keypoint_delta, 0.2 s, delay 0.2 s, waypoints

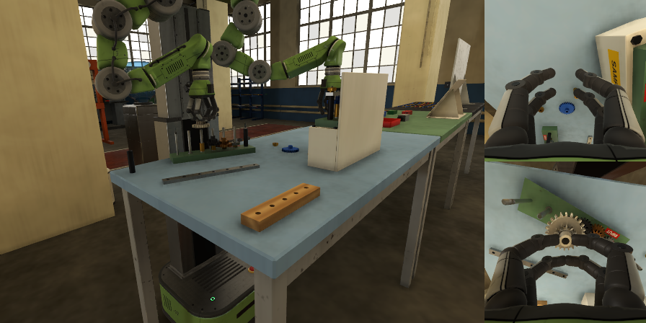R -145 120 984, 0 100 0, 59 0 80, 11, tips 19 -13 130, 18 14 130, -18 6 130, -18 -6 130. L 372 113 1150, 0 100 0, 39 0 -92, 30, tips 18 23 147, 18 -23 147, -18 -23 147, -18 23 147. Base. Camera 1118, -1 27 96, 100 3 0

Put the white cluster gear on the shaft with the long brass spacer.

R500508500506500509494500491t500508495i500488493m500489493r500511493 L500500500499500504502500496t500499500i500500500m500500500r500499500 B500500500
